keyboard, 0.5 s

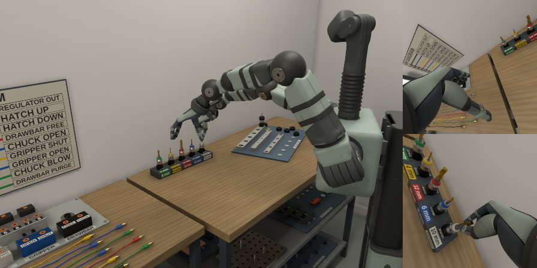R -14 597 1590, 1 100 0, -91 1 42, 0, tips 13 31 105, 13 48 106, 6 37 54, -8 36 48. L -58 424 1118, 0 100 0, 94 0 -33, 81, tips 13 10 103, 18 -89 104, 3 -89 105, -11 -90 102. Base. Camera 1579, -1 35 94, 100 3 0

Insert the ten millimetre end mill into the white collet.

R> f5
